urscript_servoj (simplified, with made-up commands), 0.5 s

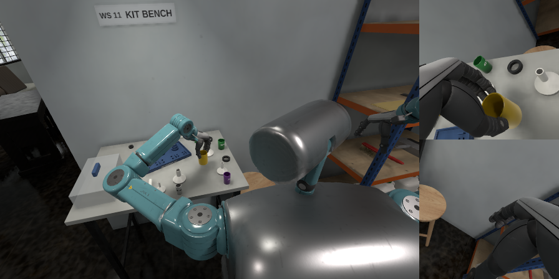R joints 134 89 -62 125 -81 102 -143, 415 -386 223, 0 0 -100, 100 0 0, 96, tips 15 -12 123, 21 106 124, 4 106 125. L joints 103 57 -64 108 83 -75 15, 589 226 98, 0 0 -100, -82 57 0, 40, tips 15 -17 125, 22 -72 125, 4 -72 125. Torso joints 108. Base. Camera -119 222 616, 84 -3 -53, -7 -100 -4
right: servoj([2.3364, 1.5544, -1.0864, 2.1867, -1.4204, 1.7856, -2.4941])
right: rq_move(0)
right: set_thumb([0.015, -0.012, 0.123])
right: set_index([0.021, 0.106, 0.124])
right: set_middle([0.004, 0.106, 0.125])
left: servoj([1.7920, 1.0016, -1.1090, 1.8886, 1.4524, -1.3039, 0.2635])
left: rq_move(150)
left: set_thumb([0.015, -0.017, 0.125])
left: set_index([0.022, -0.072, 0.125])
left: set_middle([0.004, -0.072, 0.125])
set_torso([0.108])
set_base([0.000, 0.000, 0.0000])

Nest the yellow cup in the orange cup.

left: servoj([1.8962, 0.9967, -1.0572, 1.7744, 1.4934, -1.4388, 0.2529])
left: rq_move(189)
left: set_thumb([0.016, -0.025, 0.124])
left: set_index([0.021, -0.067, 0.125])
left: set_middle([0.004, -0.070, 0.125])
